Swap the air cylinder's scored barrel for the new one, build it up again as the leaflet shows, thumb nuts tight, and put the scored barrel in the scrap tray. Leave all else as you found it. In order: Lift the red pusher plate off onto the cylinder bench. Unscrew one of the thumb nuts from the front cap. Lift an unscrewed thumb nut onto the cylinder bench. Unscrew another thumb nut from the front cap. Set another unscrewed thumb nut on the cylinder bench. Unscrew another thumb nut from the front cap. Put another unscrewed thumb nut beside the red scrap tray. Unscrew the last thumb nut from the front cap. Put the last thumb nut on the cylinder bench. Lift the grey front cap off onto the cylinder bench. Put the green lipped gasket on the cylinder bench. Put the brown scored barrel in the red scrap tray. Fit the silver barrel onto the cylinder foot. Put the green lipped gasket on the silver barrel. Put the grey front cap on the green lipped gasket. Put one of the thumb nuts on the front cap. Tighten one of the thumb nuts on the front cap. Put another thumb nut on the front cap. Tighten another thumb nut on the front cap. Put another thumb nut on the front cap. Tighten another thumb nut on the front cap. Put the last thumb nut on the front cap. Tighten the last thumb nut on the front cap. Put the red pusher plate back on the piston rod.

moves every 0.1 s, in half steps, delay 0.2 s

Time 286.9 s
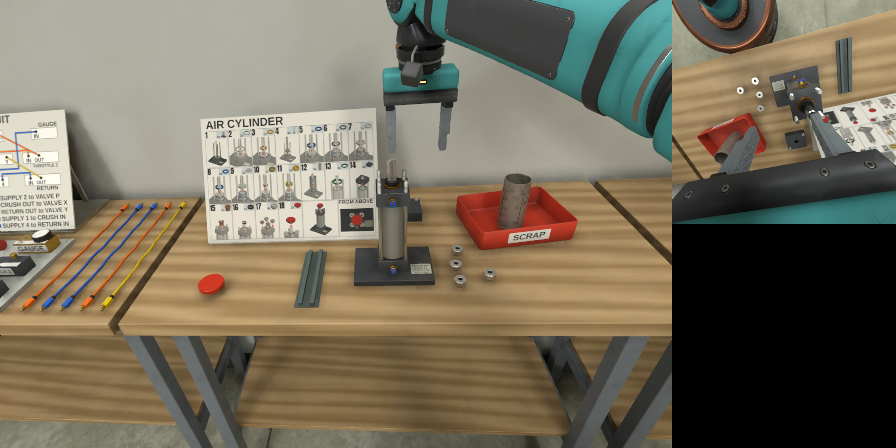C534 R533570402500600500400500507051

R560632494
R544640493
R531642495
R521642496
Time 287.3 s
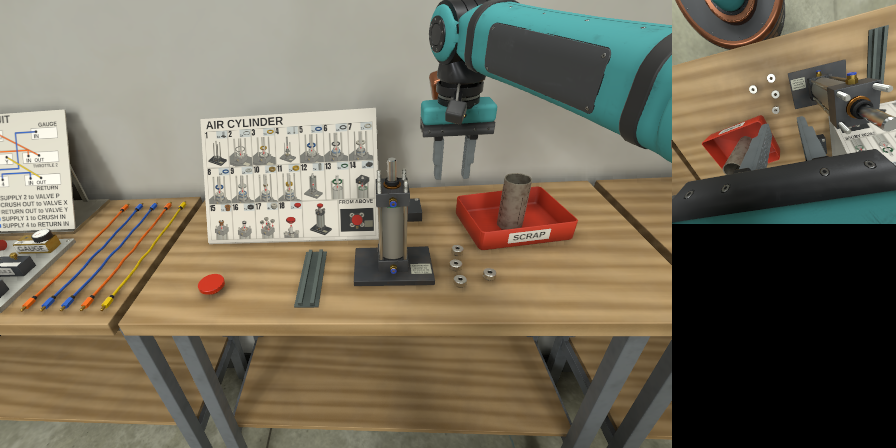C534 R546588402500600500400500507036

R515636498
R509616496
R504590498
R502554497
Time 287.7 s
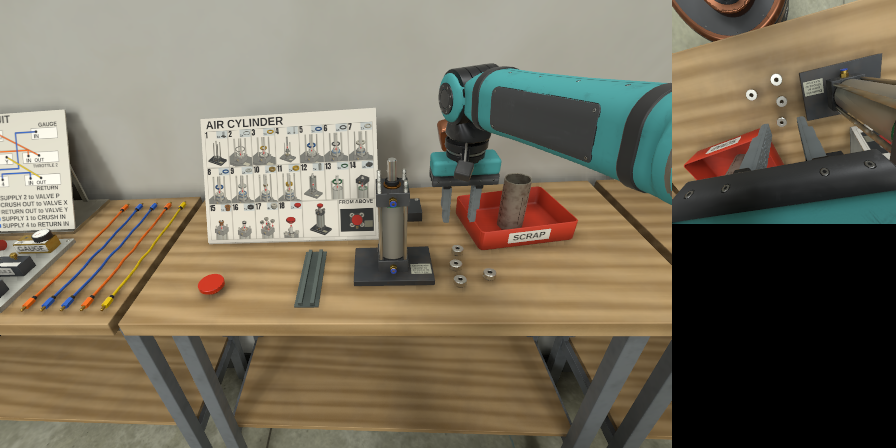C534 R550611401500600500400500507036

hold
hold
hold
hold
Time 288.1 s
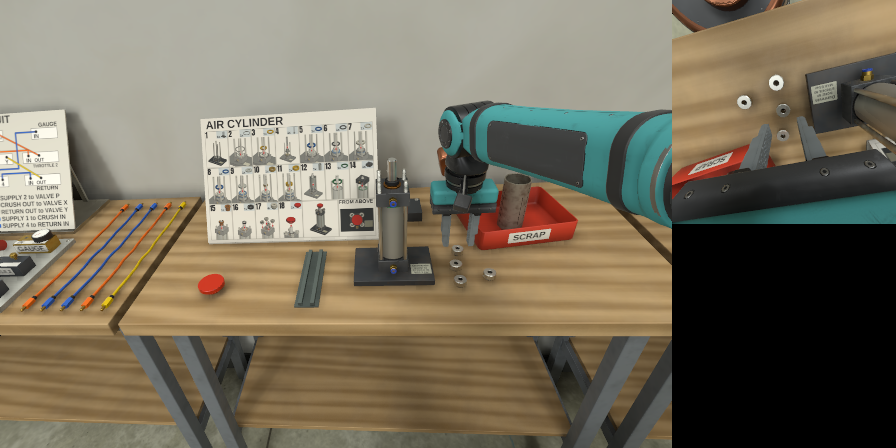C534 R550620401500600500400500507036

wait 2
R499514497
R499532497
R499550497
R499556497
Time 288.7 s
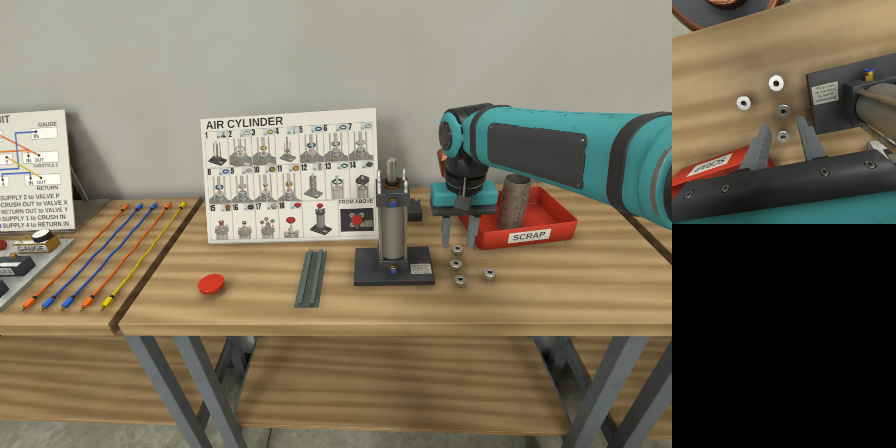C534 R550622401500600500400500507036

R501552498
R501542498
R501526498
hold
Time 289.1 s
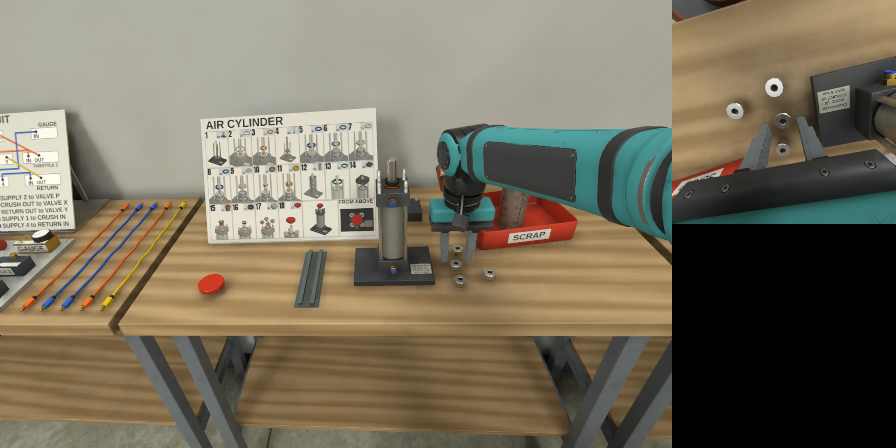C534 R550631401500600500400500507036

hold
R501498498500500500464
R501498498
hold
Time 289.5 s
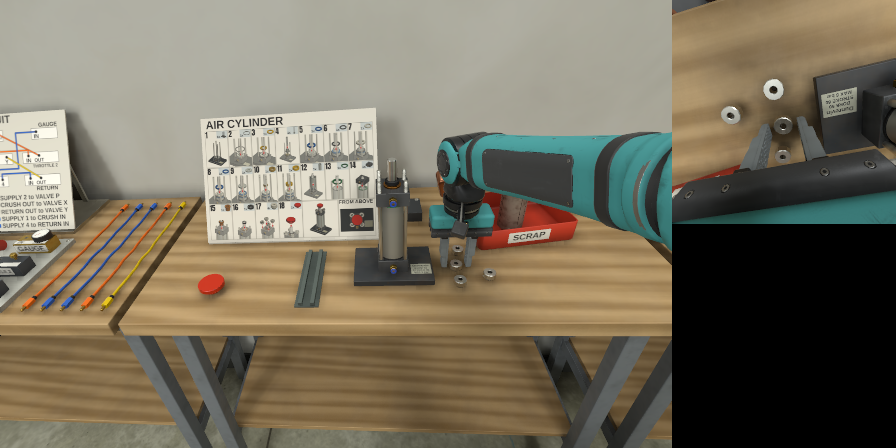C534 R550632401500600500400500507030

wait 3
R499476497
R499456497500498500500
R498438499500486500500
R500434500500474500500
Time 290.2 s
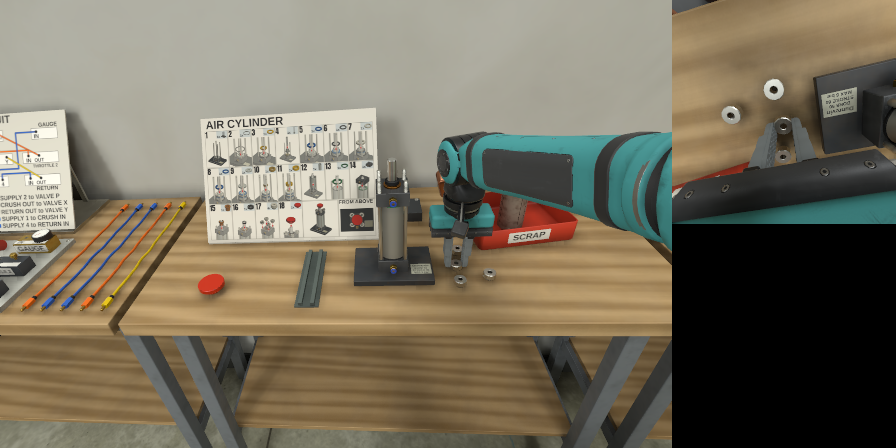C534 R550631401500600500400500507022

R498430503500462500500
R498428503500456500500
R494424506500452500500
R493424508500452500500
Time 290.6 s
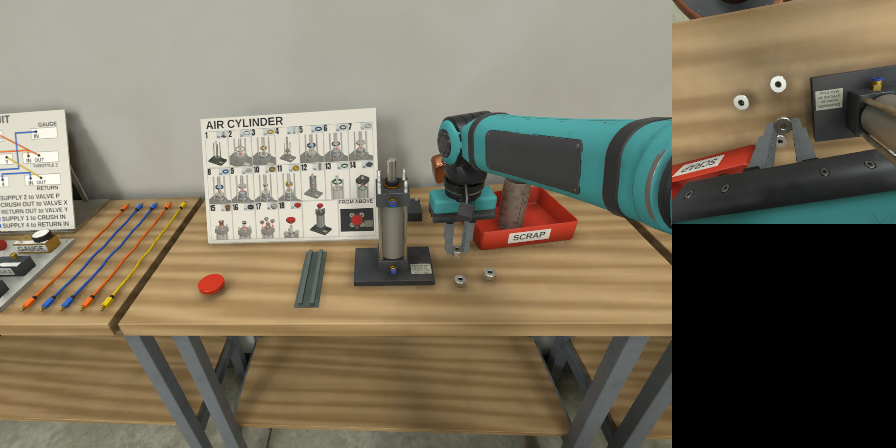C534 R550621401500600500400500493022

R491426511500452500500
R487426513499452502500
R485428517499450502500
R483428518500450500500
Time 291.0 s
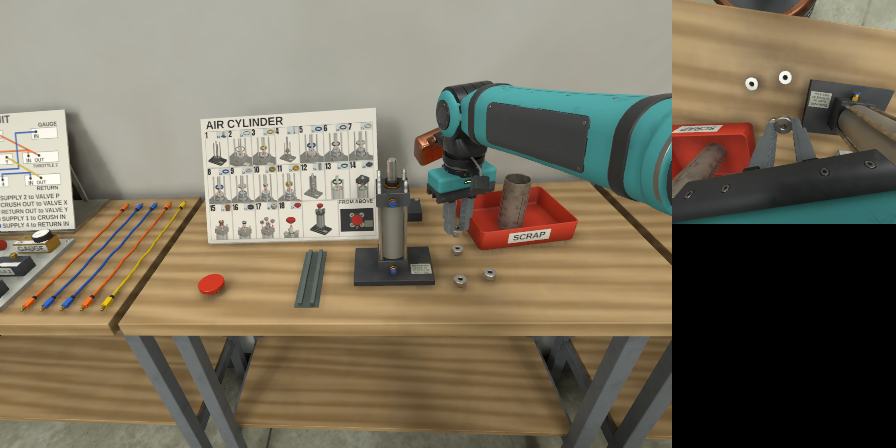C534 R548609403500600500406500466022

R481430521500450500500
R478430522500452500500
R475432522500452500500
R471436522500452500500
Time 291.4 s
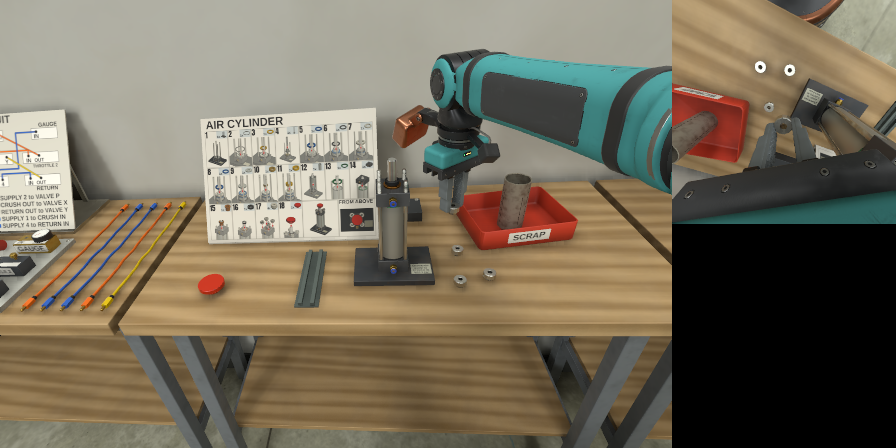C534 R546598406500600500419500441022

R466438522500450500500
R463438522499450502500
R459440522499452502500
R456444520499452502500
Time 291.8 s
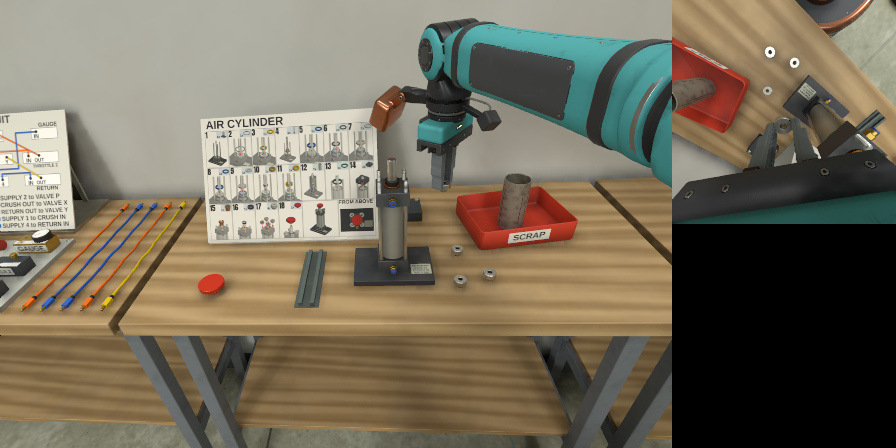C534 R541588410500600500438500422022

R449446516500452500500
R446450512500450500500
R440454506500450500500
R440458499500452500500
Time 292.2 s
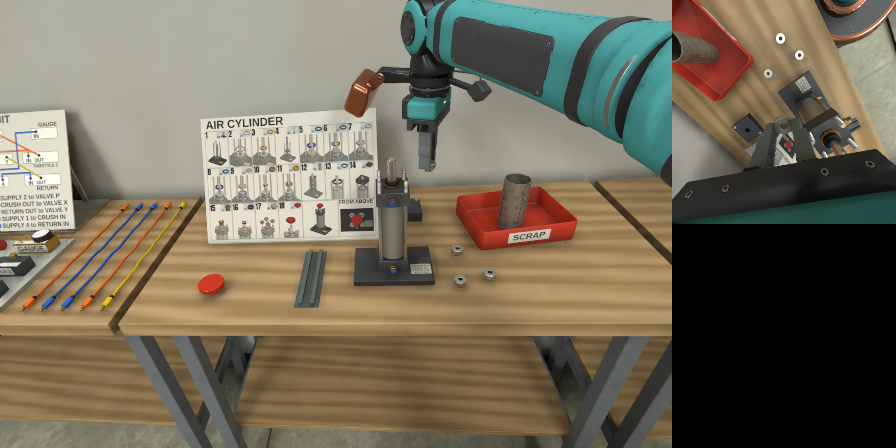C534 R533579414500600500461500408022

R437462493500452500500
R435466487500452500500
R435472480499452502500
R439476478499454502500
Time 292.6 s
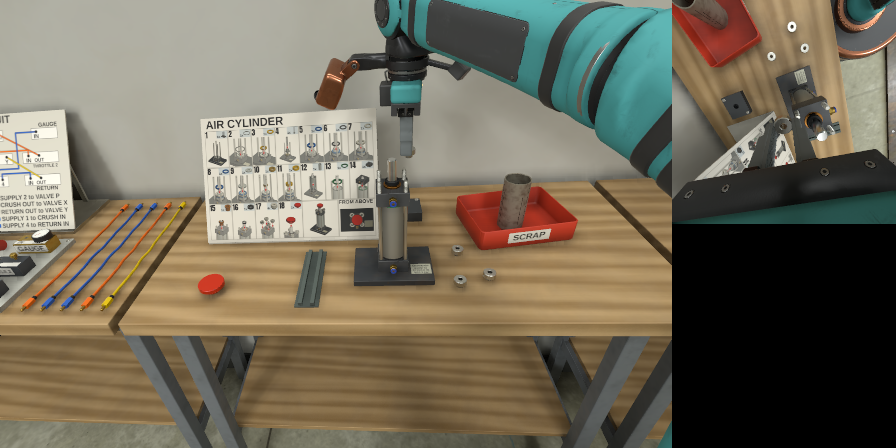C534 R524572414501600500488500401022

R449484477499462502500
R461488479499470502500
R478492487
hold
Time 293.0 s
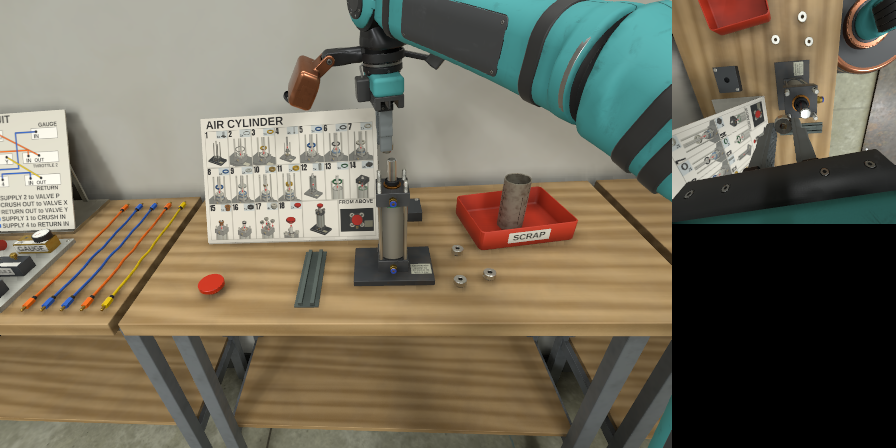C534 R514569411500600500513500401022

hold
hold
hold
hold
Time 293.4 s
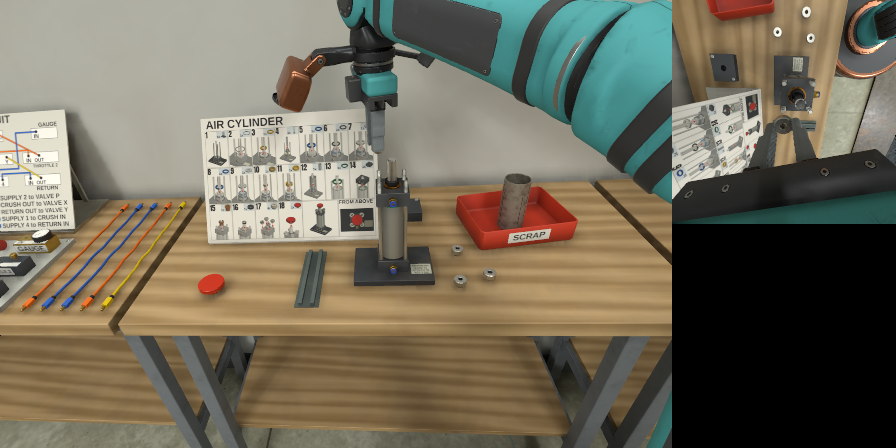C534 R512569410500600499518499402022

hold
R502516497
R500534496503500499500
R500546496
R502544497
R501538498
R503532499
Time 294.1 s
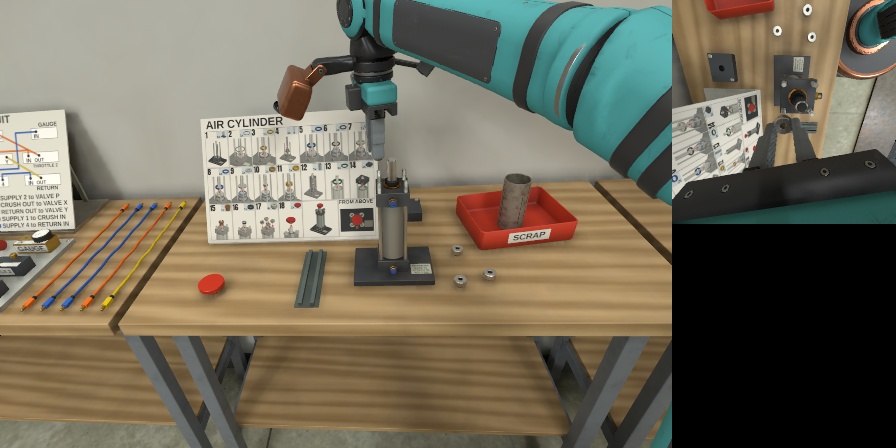C534 R512574410500600500518500402022

R501528498
R502524497
R502516497
hold
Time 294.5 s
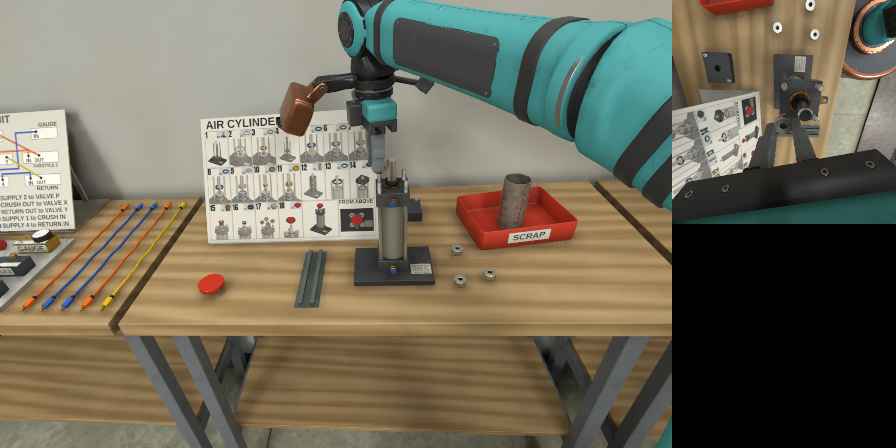C534 R512580410500600500518500402022

R501502498
hold
hold
R501500498499546502504
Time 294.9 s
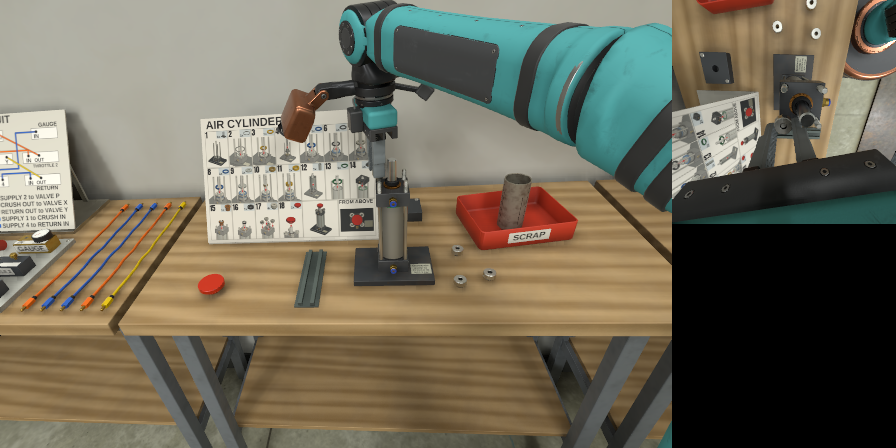C534 R512581410500600501518500402022

R500500500499592502500
R502500501499630502500
R502500501500644500500
R503500502500648500500
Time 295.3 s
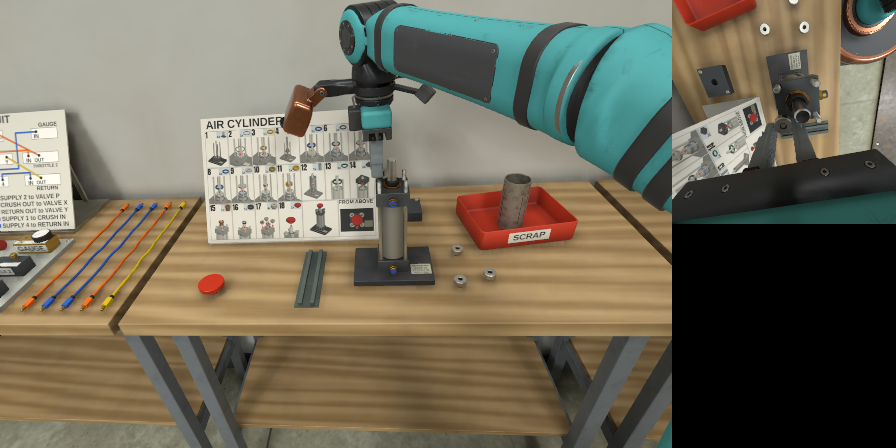C534 R512581410500600500480500402022

R504500500500650500500
R504500500500650500500
R505500499500650500490
R505500499500650500500
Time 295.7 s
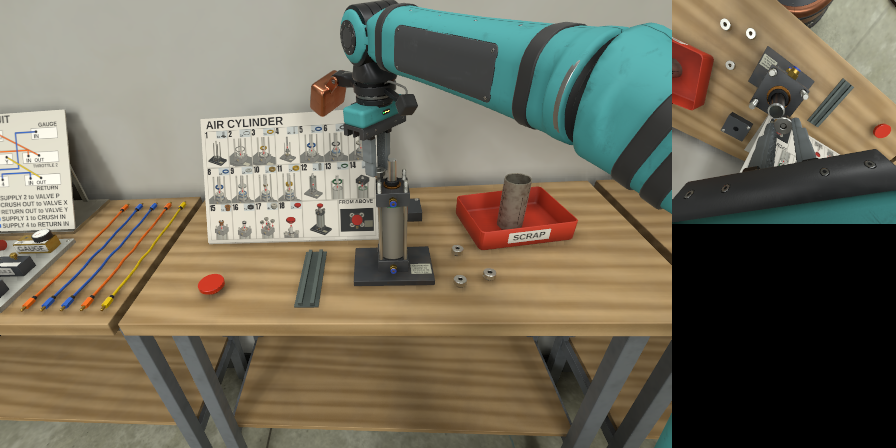C534 R512581411500600500415500448022

R505500496498636499510
R502500497498558499506
R499498497500468500500
R498496499500396500500
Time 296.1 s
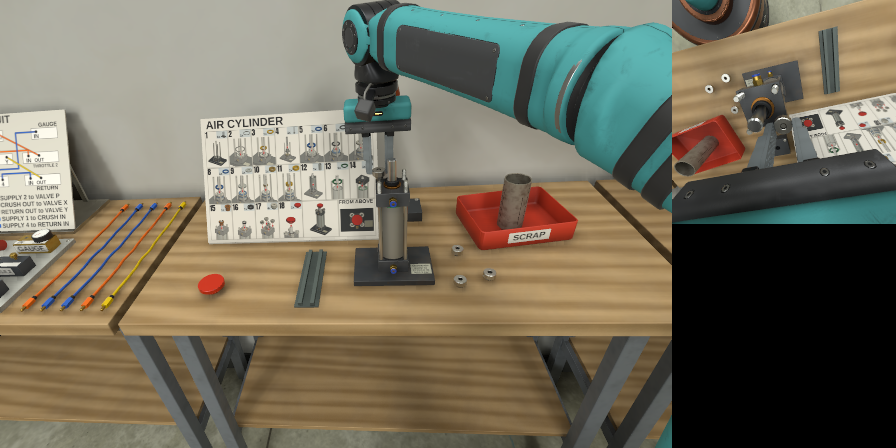C534 R513582411500600500401500517032

R497496498500364500500
R498498496500354500500
R496498495500352500500
R499496495502350501500
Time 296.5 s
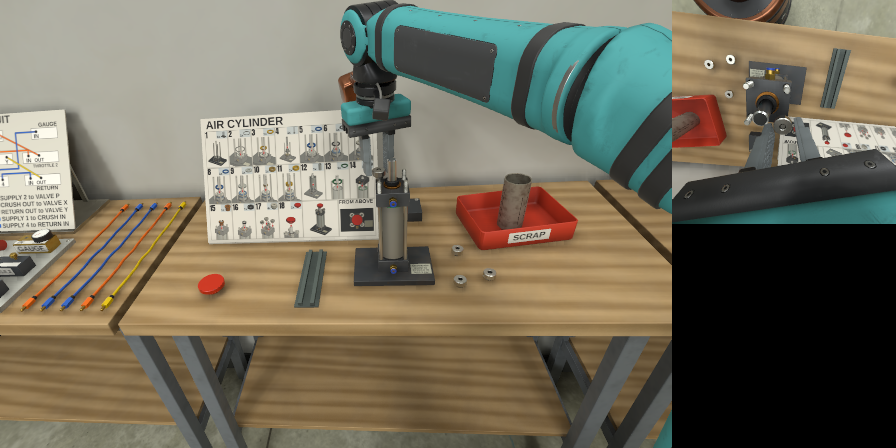C534 R512582411501600500410500455028

R499496495499350502500
R500498493499350502500
R501498494500366500497
R502498497500444500500
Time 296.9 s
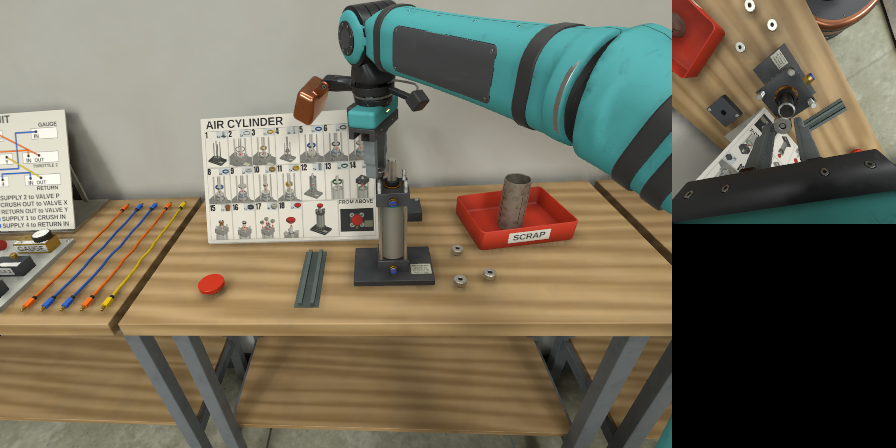C534 R512581410500600500473500404028

R503498499500534500493
R502498501499606502500
R503498502499638502500
R504498500500648500500
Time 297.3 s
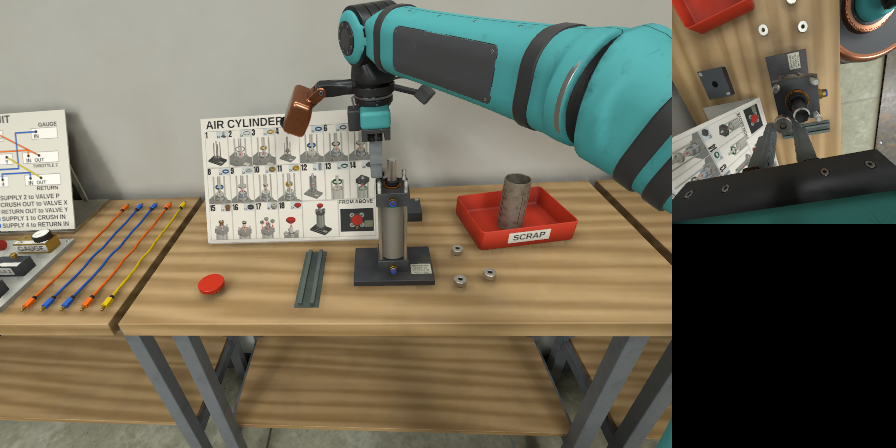C534 R512581410500600500480500402023

R504498500500650500494
R505498499500650500500
R505498499500650500500
R507498497500650500500
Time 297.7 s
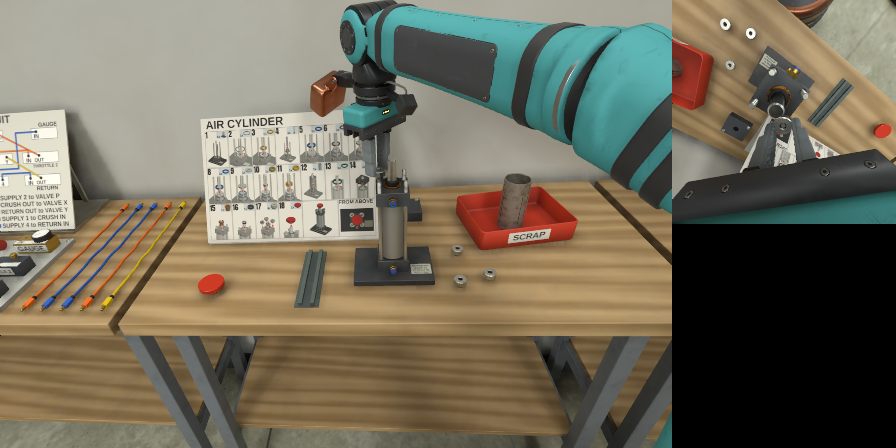C534 R512581411500600500415500448022

R505498496500636500490
R502498497500558500500
R499498497498470499510
R498498496498398499506
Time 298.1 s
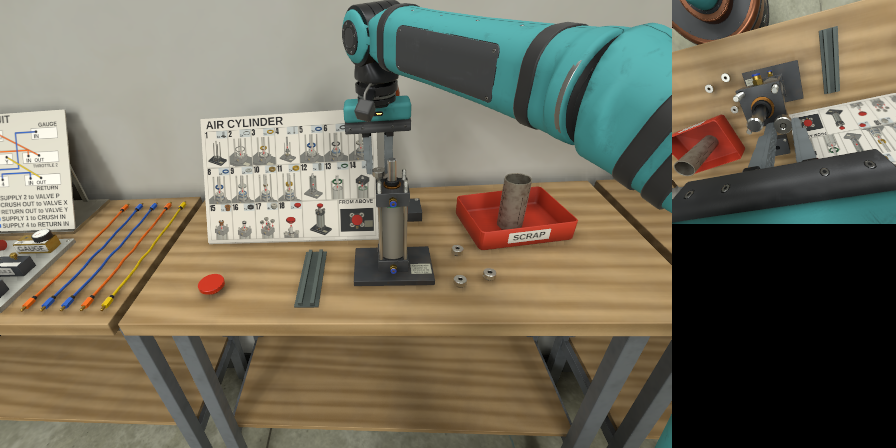C534 R513581411500600500401500517022

R496498495500364500500
R496498495500354500500
R498496496499352502500
R499498495499350502500
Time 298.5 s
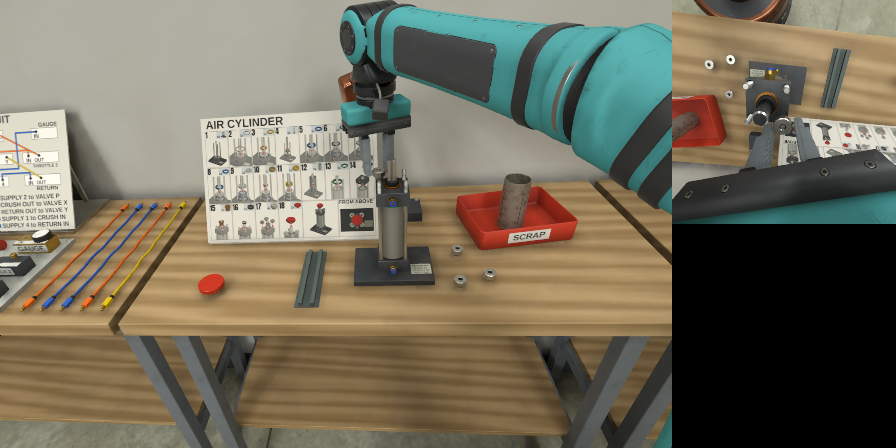C534 R512582411501600500410501455028

R499498495499350502500
R500498493502350501500
R501496494500366500497
R502498497500444500500
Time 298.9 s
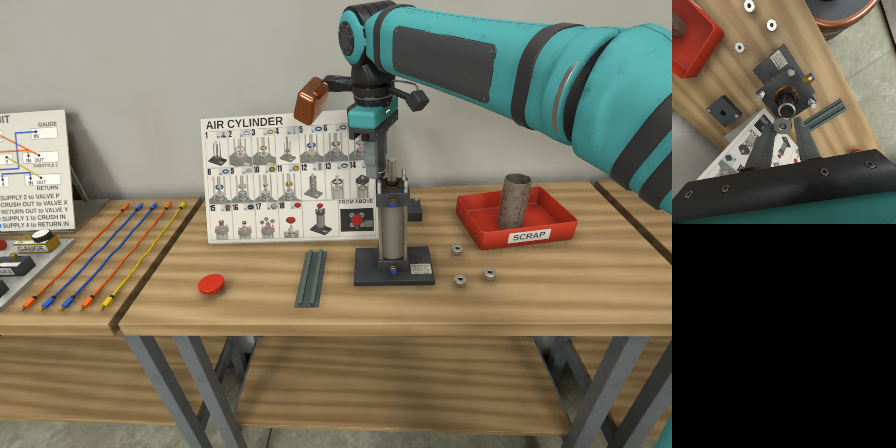C534 R512581410500600500473500404028

R502498501499534502493
R502498501499606502500
R503498502499638502500
R503498502500646500500
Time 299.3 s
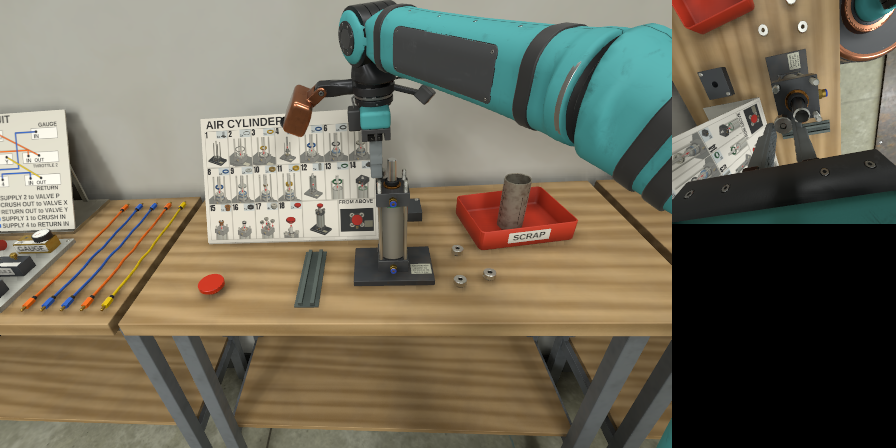C534 R512581410500600500480500402023

R504498500500650500494
R504498500500650500500
R505498499500650500500
R505498499500648500500
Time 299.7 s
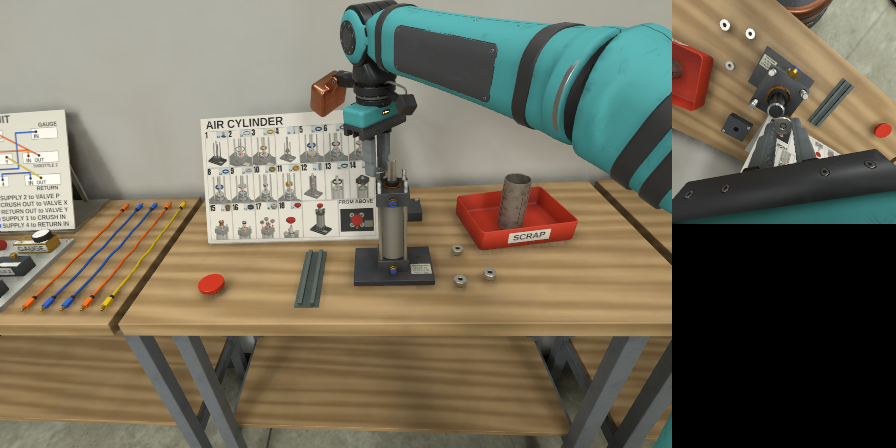C534 R512581411500600500414500449022

R505498496500634500490
R502498497500556500500
R499498497500466500510
R498498496500396500506
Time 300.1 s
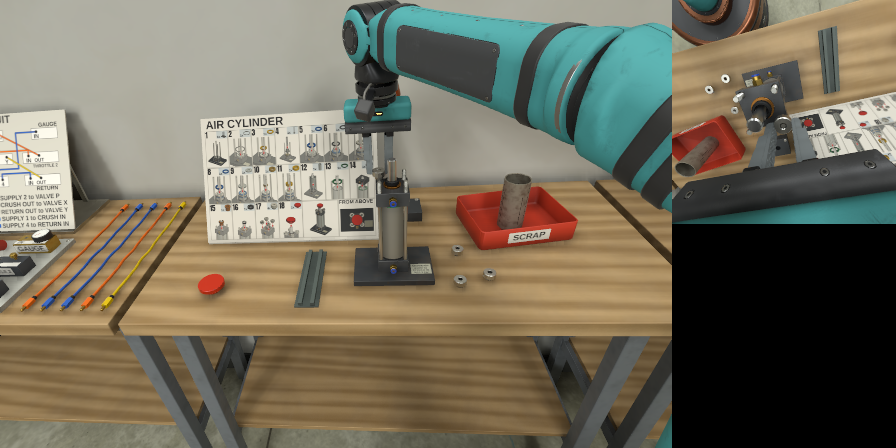C534 R513581411500600500402500518022

R496498495500362500500
R496498495500354500500
R498498496500350500500
R499496495500350500500
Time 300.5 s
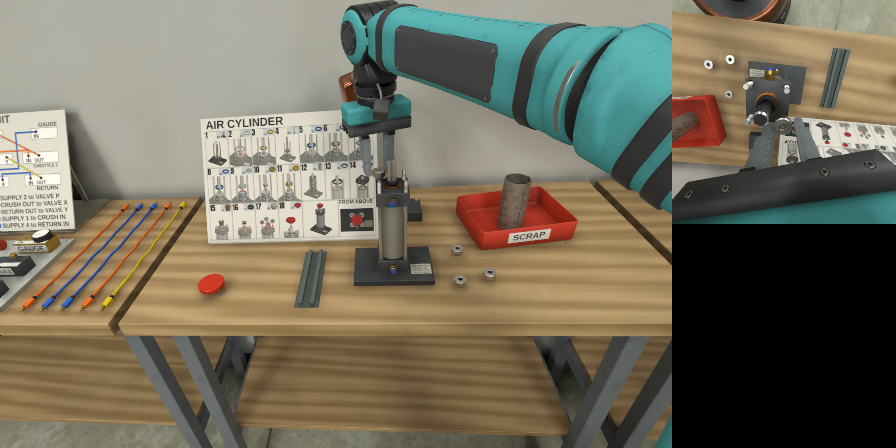C534 R512582410500600500410500455028

R499496495500350500500
R500496493500352500500
R501498494499366502497
R502498497499444502500
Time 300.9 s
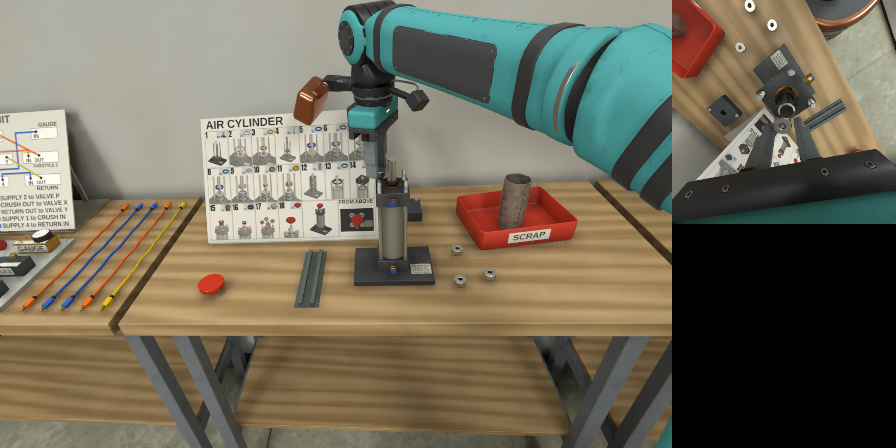C534 R512581410501600500473501404028

R502498501499534502493
R502498501500606500500
R502498501500638500500
R503498502500646500500
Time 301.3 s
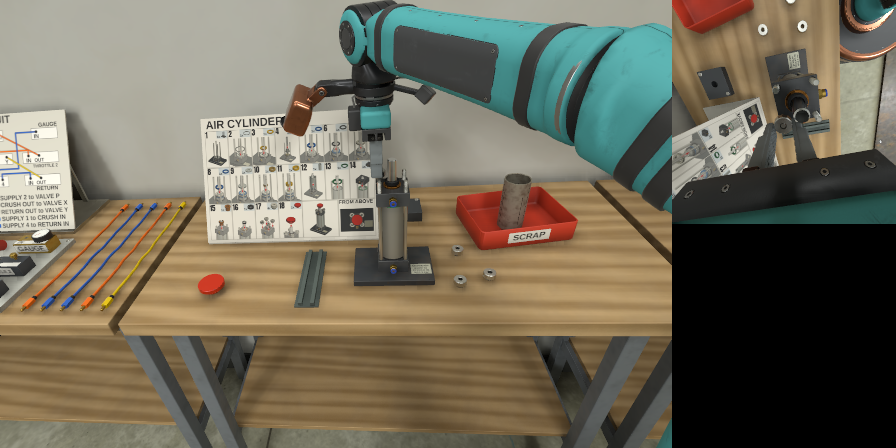C534 R512581410500600500479500402023

R504498500500650500494
R504498500500650500500
R505498499500650500500
R505498499500650500500
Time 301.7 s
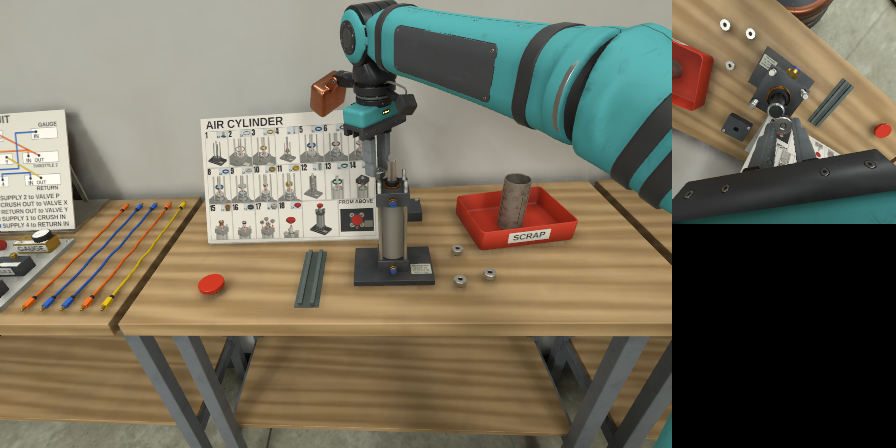C534 R512581411500600500414500449022

R505498496500634500490
R502498497500556500500
R499498497500468500510
R498498496500396500506
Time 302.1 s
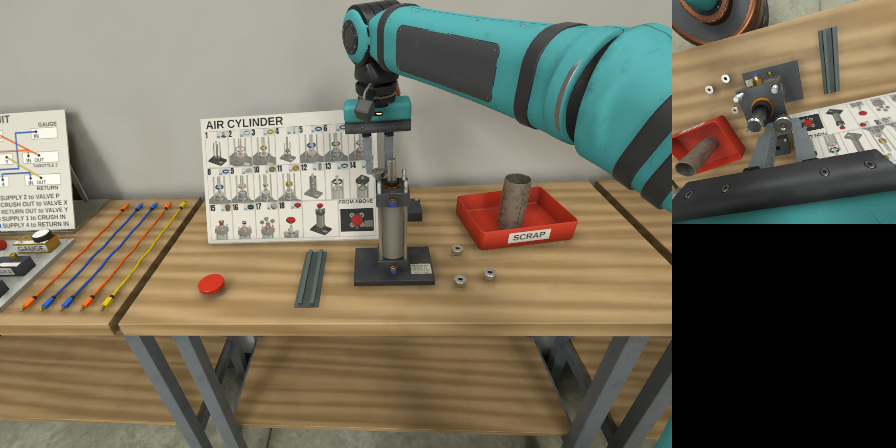C534 R513581411500600500401500517022

R496498495500364500500
R496498495500352500500
R498498496500350500500
R499498495500350500500
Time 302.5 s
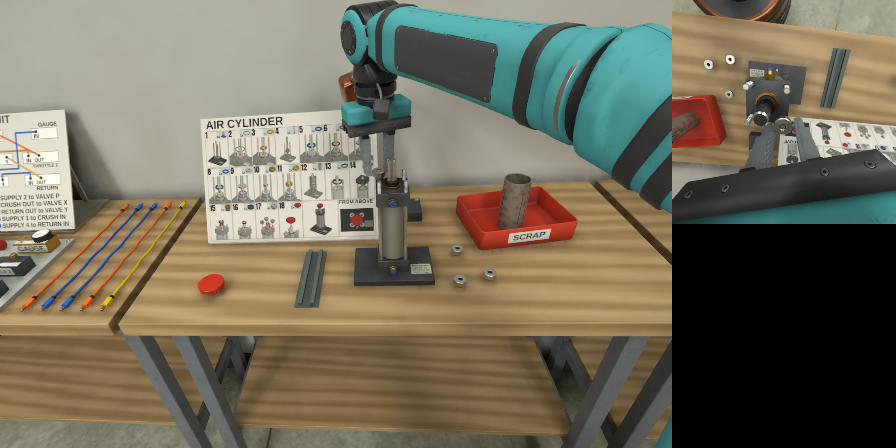C534 R512581410500600500410500455028

R499496495500352500500
R500496493500352500500
R501498494499360502500
R500498496499398502500
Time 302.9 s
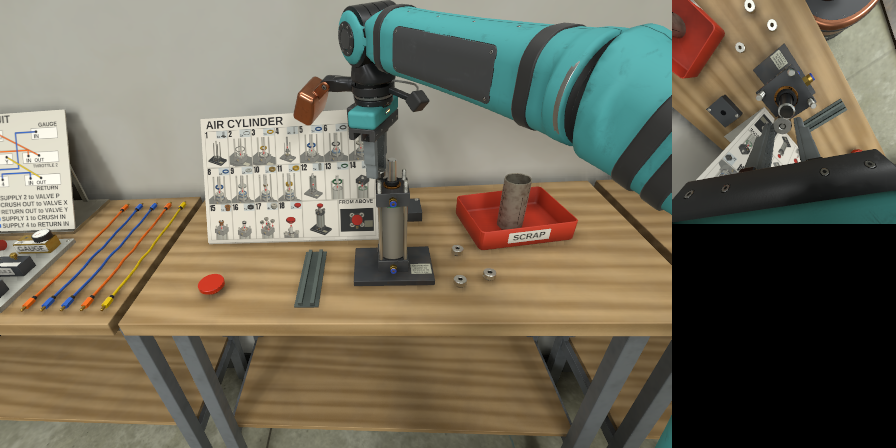C534 R512581410501600500473501404028

R502498497499442502500
hold
hold
hold
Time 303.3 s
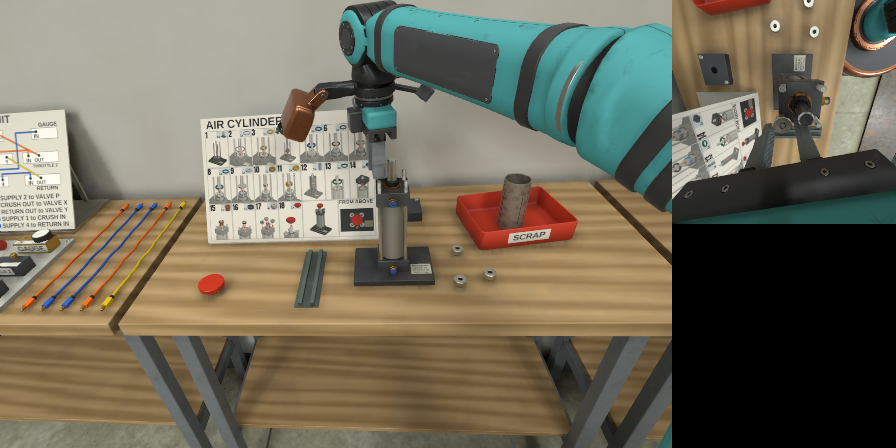C534 R512581410500600500518500402028

R501498498
R500498500500526500497
R502498501500570500500
R502498501500610500493
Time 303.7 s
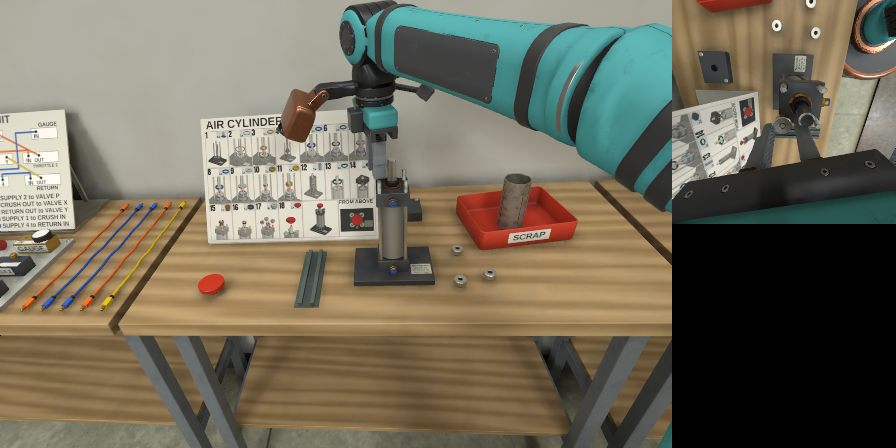C534 R512581410500600500516500401025

R503498502500636500500
R503498502500646500500
R504498500500650500500
R504498500500650500494
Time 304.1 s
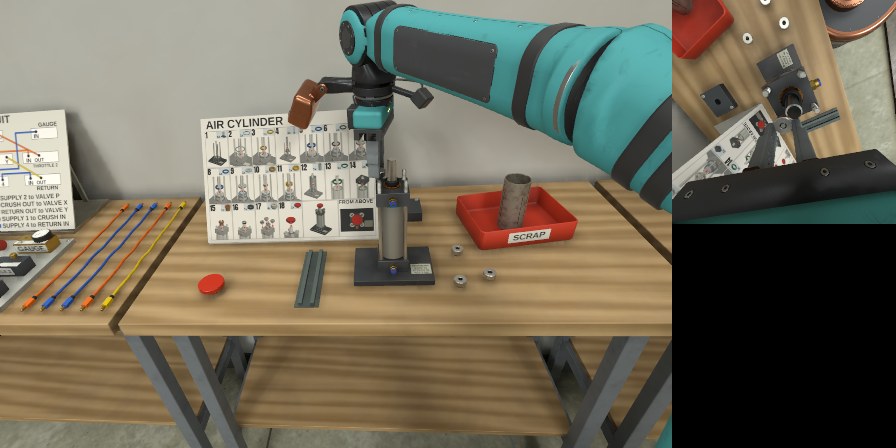C534 R512582410500600500451500413023

R505498499500650500500
R505496499500648500500
R507496497498648499500
R505496496498600499490
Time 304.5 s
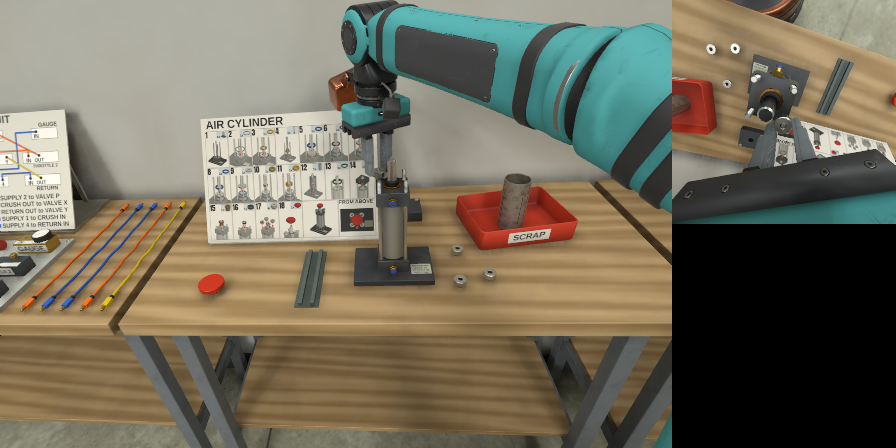C534 R512582411500600500403500478022

R500496496500512500500
R498496496501428498510
R496496495500376500506
R496498495500356500500
